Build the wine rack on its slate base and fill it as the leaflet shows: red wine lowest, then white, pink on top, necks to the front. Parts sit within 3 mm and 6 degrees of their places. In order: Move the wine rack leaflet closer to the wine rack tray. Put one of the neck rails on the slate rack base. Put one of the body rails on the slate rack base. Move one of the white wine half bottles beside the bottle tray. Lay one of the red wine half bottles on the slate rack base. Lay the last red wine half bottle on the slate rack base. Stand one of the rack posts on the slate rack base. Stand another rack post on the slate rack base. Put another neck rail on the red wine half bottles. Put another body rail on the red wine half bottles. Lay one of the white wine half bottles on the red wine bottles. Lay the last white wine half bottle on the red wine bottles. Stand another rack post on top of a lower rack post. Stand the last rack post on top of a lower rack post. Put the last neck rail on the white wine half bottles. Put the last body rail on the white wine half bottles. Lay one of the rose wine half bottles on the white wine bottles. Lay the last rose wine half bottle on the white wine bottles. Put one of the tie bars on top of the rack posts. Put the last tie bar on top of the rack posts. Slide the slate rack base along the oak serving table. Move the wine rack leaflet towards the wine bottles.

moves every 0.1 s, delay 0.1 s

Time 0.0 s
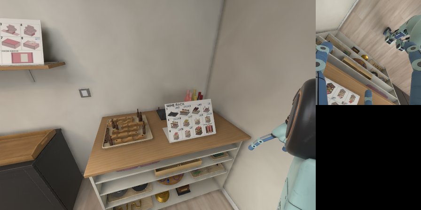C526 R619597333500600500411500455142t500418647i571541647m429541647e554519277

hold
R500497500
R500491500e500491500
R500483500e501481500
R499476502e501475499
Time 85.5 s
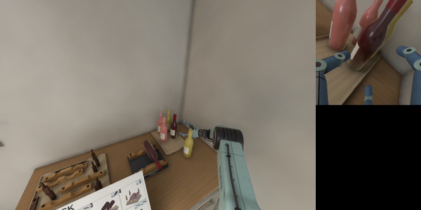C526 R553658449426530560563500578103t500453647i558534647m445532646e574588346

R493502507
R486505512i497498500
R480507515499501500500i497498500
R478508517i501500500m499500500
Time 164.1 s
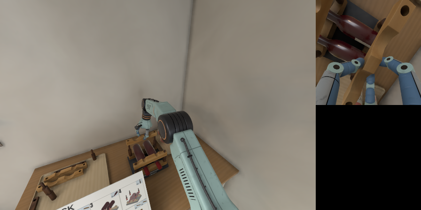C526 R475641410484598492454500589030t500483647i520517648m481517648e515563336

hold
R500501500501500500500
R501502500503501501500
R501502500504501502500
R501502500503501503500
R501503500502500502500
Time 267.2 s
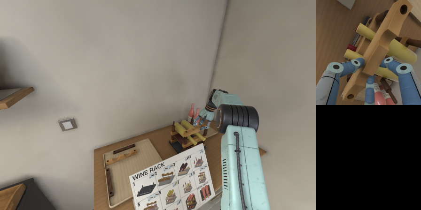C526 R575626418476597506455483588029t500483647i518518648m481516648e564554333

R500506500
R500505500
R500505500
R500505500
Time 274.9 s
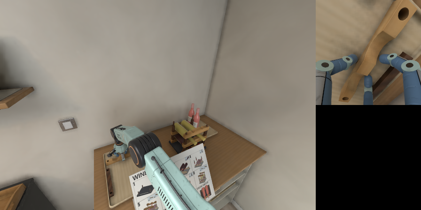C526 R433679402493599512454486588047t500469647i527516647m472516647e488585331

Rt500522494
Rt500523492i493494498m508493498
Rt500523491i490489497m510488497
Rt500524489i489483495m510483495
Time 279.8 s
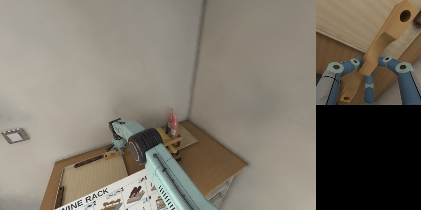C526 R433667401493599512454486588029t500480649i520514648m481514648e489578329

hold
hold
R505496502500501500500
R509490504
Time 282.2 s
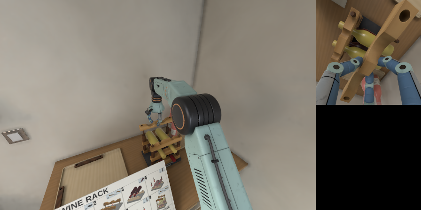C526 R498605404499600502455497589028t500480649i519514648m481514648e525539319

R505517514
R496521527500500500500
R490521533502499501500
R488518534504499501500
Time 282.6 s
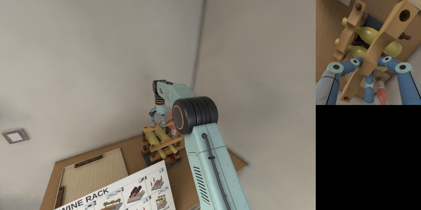C526 R503612408500600497456503590028t500480649i519514648m481514648e525545326

R488514529505499501500
R490510522504499501500
R493506515503500501500
R496505509
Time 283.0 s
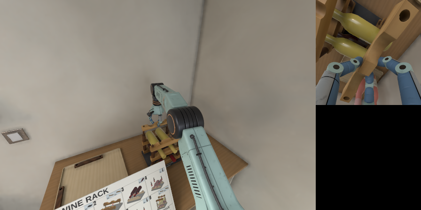C526 R498618420499600502454498589028t500480649i519514648m482514648e522558335

R498503504
hold
hold
hold
hold
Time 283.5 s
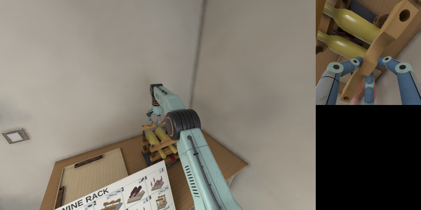C526 R497620423498600503455496589028t500480649i519514648m482514648e521561337

hold
R499499500
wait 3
R500501500
R500503501500499501500
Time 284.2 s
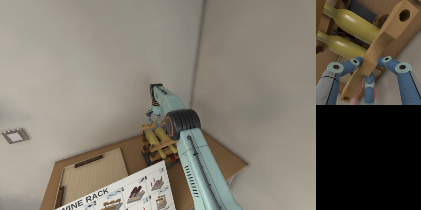C526 R497619423498600503455496589028t500480649i519514648m482514648e521561337

R500505501
R500505501
R500505500500500501500
R500505500
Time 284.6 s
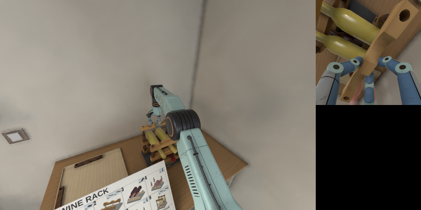C526 R496622423497600503454496589028t500480649i519514648m482514648e522562337

R500505500
R500506500
R500505500
R500505500
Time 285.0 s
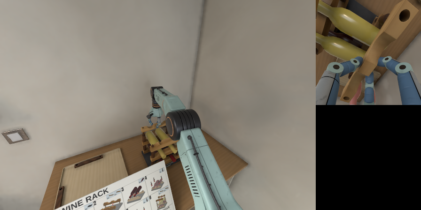C526 R496624423497600503454496589028t500480649i519514648m482514648e522561337

R500505500
R500505500
R500505500
R500506500
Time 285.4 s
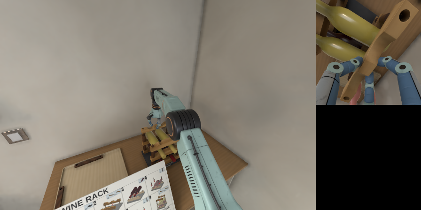C526 R496626423497600503454496589028t500480649i519514648m482514648e522561337

R500505500
R500505500
R500505500
R500506500
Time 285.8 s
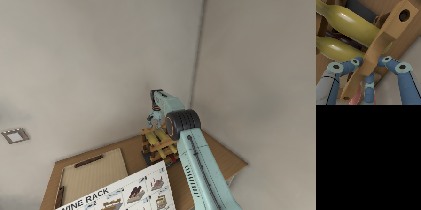C526 R496629423497600503454496589028t500480649i519514648m482514648e522562337

R500506500
R500505500
R500504500
R500504499
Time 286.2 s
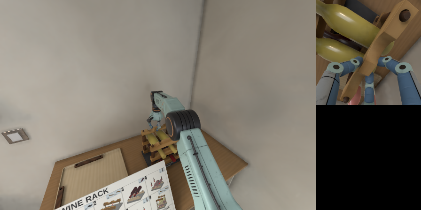C526 R496631423497600503454496589028t500480649i519514648m482514648e522562337

R500504499
R500503500
R500502501
hold
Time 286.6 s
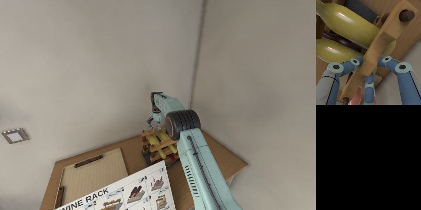C526 R496633423497600503454496589028t500480649i519514648m482514648e522562337

hold
R500501500t500521490i500497499m500498499
Rt500507498i500499500m500499500
Rt500499500i501500500m499500500
Rt500495501i502498500m498498500
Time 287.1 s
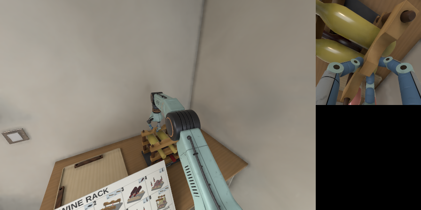C526 R496633423497600503454496589030t500482648i519517648m481517648e522562338

Rt500493500i504500500m496500500
Rt500482498i515505499m485504499
Rt500472496i525511498m475511498
Rt500468497i530514498m470514498
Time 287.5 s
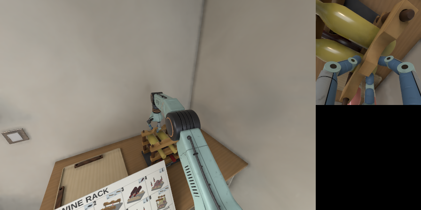C526 R496633423497600503454496589041t500473649i524517648m477517648e522562338

Rt500476499i522511499m478511499
Rt500488500i511506500m488506500
Rm496502500
Ri501500500
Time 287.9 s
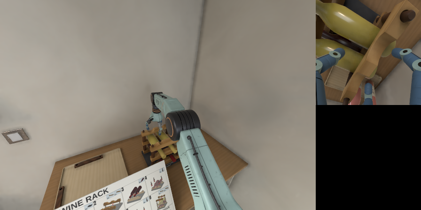C526 R496633423497600503454496589103t500440647i551530647m449530647e522562338

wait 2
R500499500
R500493500
R500486500
R502477501501500500500
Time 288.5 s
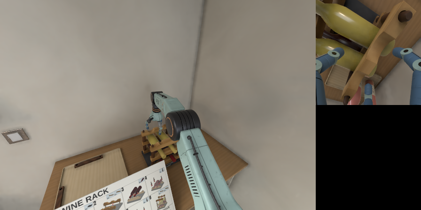C526 R496632423497600503454496589104t500440647i552530647m448530647e522562337

R506471502501501501500
R516473504504502505500
R527480507507504509500
R535488509509507512500
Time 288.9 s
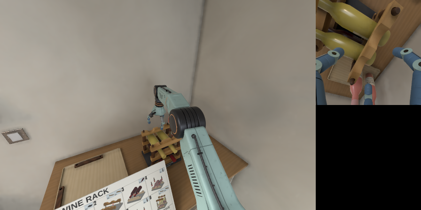C526 R501620424492599508456489589104t500440647i552530647m448530647e525558335

R538497510511510516500
R539505510512515520500
R539510510510520522500
R537513509507523523500
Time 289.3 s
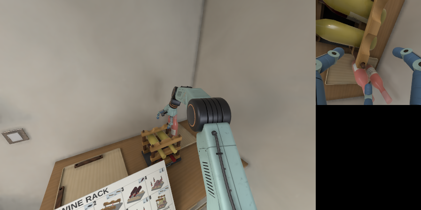C526 R517620429470592527479466592104t500440647i552530647m448530647e537546328

R535516509504524524500
R531517508501523525500
R529518508499522526500
R528520508497522527500
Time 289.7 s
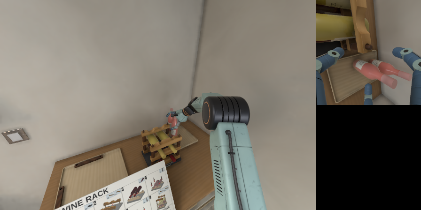C526 R529625433454578542519462591104t500440647i552530647m448530647e548544327

R527522508497520528500
R527525508498517529500
R530530509500514531500
R532535510503510530500
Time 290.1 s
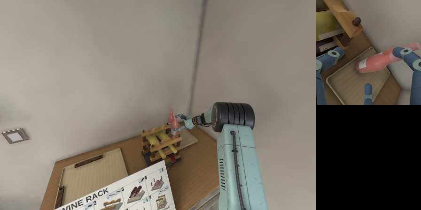C526 R542636438438555557560487579104t500440647i552530647m448530647e559551332

R533540512507507527500
R527540513508504519500
R520538513508501511500
R509530513506500505500
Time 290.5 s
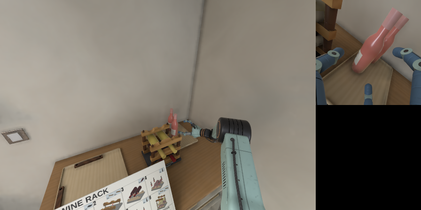C526 R555651443430527566569503572104t500440647i552530647m448530647e572573341

R500522514504500501500
R495512511502500499500
R494505507501500499500
R496501504
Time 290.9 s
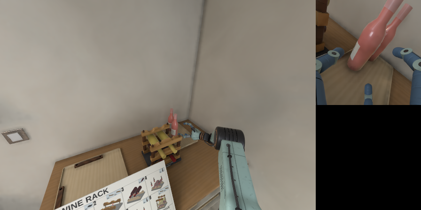C526 R555659448429523566568500573104t500440647i552530647m448530647e575588346

hold
hold
hold
R496501503
R492502507
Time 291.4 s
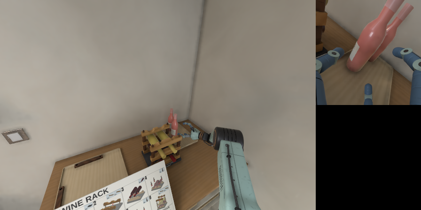C526 R554659449429523567568500573104t500440647i552530647m448530647e574589346

R486504512
R481506517
R479506519
R481505518500500500500
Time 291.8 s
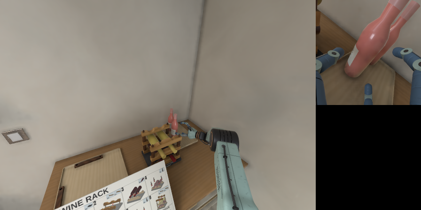C526 R550661453429523566568500573104t500440647i552530647m448530647e571593348

R484505515
R487505512
R492502508
R495501505
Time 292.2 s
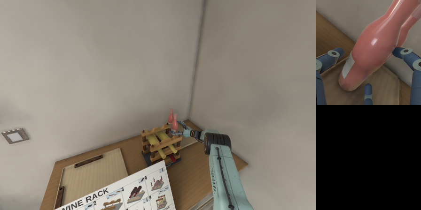C526 R541663461428523566568500573104t500440647i552530647m448530647e567600350

R498500502
hold
hold
hold
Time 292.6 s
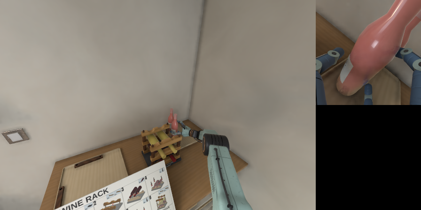C526 R540663462429523566568500573104t500440647i552530647m448530647e566601350

Rt500522500i482490500m518490500
Rt500521503i485492502m514492502
Rt500515504i491495504m509495504
Rt500510504i492496503m508495503
Rt500511504i491495502m507494503
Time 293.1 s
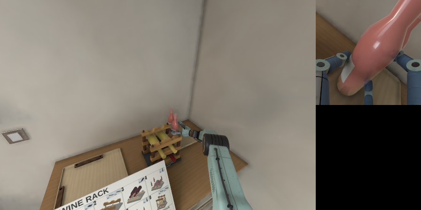C526 R540663462429523566568500573077t500455650i540523649m459525649e566601351

Rt500514503i488493501m507493503
Rt500517501i488492501m506492503
Ri488491500m509489501
Ri487489498
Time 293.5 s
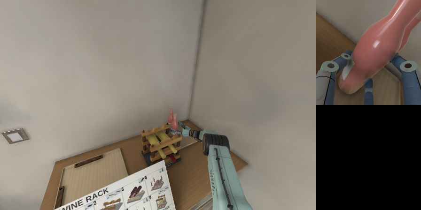C526 R540663462429523566568500573071t500456655i534521652m460524653e566601351

Ri489488498
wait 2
Rt500536491i488491496m507494498
Ri486489496m510493498
Rm510492498
Rt500530493i487483496m511487498
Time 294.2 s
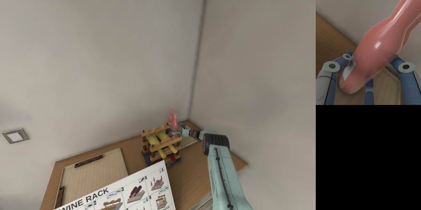C526 R540663462429523566568500573069t500461654i531525652m461527653e566600351

Ri487481496m510485498
Rm510485499
Ri488482496
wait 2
R501495501
R501487501
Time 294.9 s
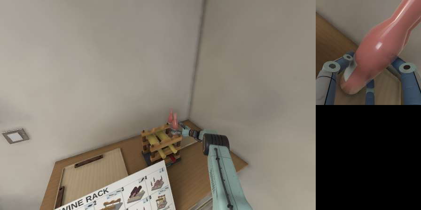C526 R540663462429523566568500573068t500461654i531525652m461528652e566601351

R500476500501499499500
R499466498503499496500
R497458496505498490500
R495455494507496484500
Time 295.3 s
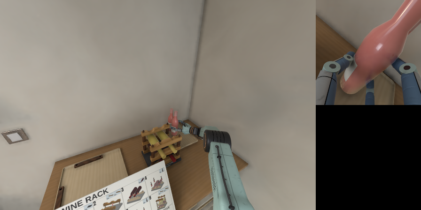C526 R540655461429524566568497574068t500462654i530526652m460528653e565593349

R495460493508494480500
R495469493508493478500
R495475493508493478500
R495477493509492479500
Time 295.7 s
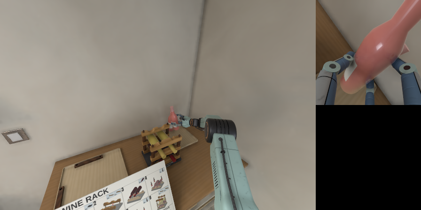C526 R538639459432536564557470577068t500462654i529526652m460528653e562574345

R495479492509491479500
R495480491508490479500
R495481491508490480500
R494481491508489480500
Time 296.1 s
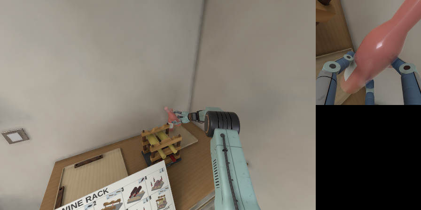C526 R536631456438549562533445577068t500462654i529525652m460528653e558563340

R493483490507488481500
R494483490507487481500
R494484490508487481500
R493485490508487482500
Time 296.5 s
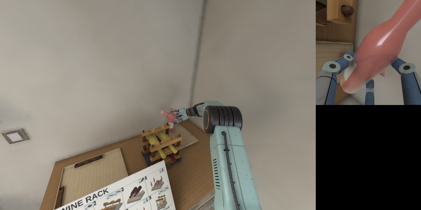C526 R533624452443559557501431572068t500461654i529525652m460528653e554556336

R492486490507486482500
R494486490506486482500
R494486489506485482500
R492486488505484482500
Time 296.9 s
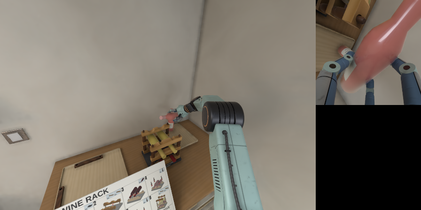C526 R531619448449567554471427562067t500461654i529525652m461528653e551550332

R492487488505484483500
R492487489505484483500
R492488488505483483500
R492488488504483483500
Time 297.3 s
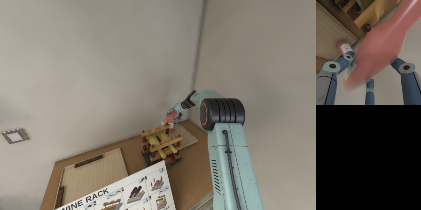C526 R527614443457576548436436543067t500461654i529525652m461528653e547546328

R492488487503483484500
R491489487502482484500
R490489487502481484500
R489490486502481484500
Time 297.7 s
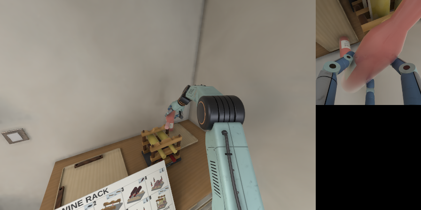C526 R524610437465584542414454520067t500461654i529525652m462528653e543542325

R489491485501481484500
R489492484500481485500
R489494484499481485500
R488495483498481485500
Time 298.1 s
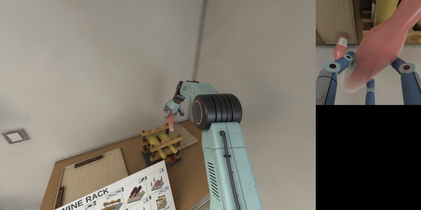C526 R519607431474590535403475492067t500461654i529525652m462528653e539540323

R487498482498481487500
R486502480498482488500
R485509478497485490500
R486516479498489493500
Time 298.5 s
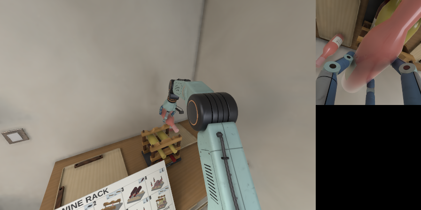C526 R515607424483595527406492468067t500462654i529525652m462529653e535539320

R490521485499493496500
R494521492
R499515497
R501509499
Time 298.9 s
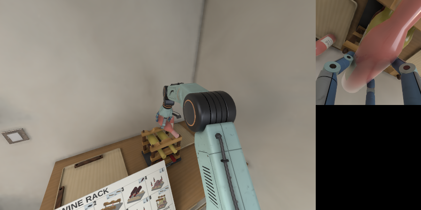C526 R510616417488597523411500455067t500462654i529525652m462529653e532537319

hold
R500499499
hold
hold
R501502499
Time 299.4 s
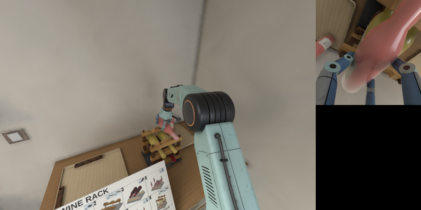C526 R510619417488597523411500455067t500462654i529525652m462529653e532538319

R501506499
R501509499501501500500
R500510499
R500508499
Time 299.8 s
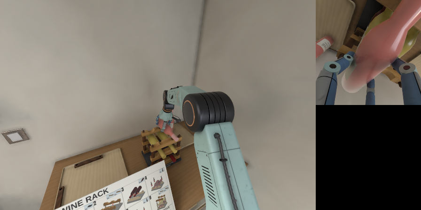C526 R510623417488596523410500456067t500462654i529525652m462529653e532538319

R500506499
R500503499
R500500499
R501500499
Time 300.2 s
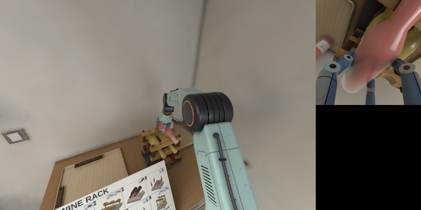C526 R510626417488596524410500456067t500462654i529525652m462529653e532539320

hold
hold
Rt500508498i509505500m490506500
Rt500486497i521510500m479510497
Rt500490496i523508500m478508497
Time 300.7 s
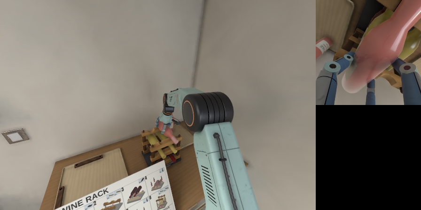C526 R510626416488596524410500456070t500462654i531527652m460532653e532539320

Rt500490495i523507498m481504496
R499502500t500489495i514503496m495499497
Rt500494497i508501496m498499498
Rt500498498i504500497m500498498
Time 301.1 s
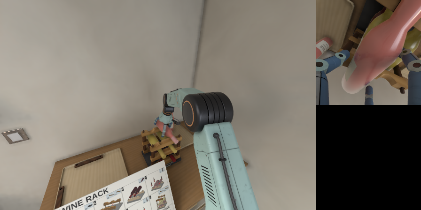C526 R510626416488596524410500456109t500448648i556535650m441536649e532539320

Rt500503499i500499497m502498498
R500499500t500504499i499499498m503497498
Ri499499499m504497499
Rt500502500
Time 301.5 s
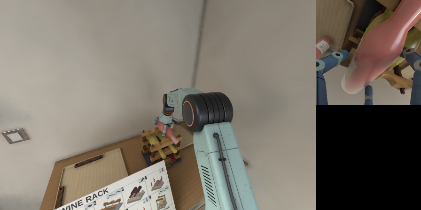C526 R510626416488596524410500456105t500450647i556533647m443533647e532539320

hold
R500499500
R501494498
R501487497
R502480495
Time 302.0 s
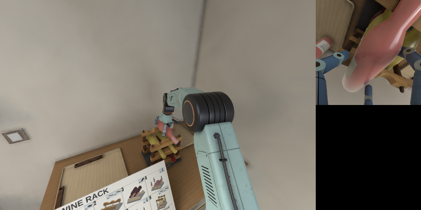C526 R510625416488596524410500456103t500451647i556533647m445532647e532538320

R504473496
R507467503502504502500
R511465512504509505500
R516471520506515510500
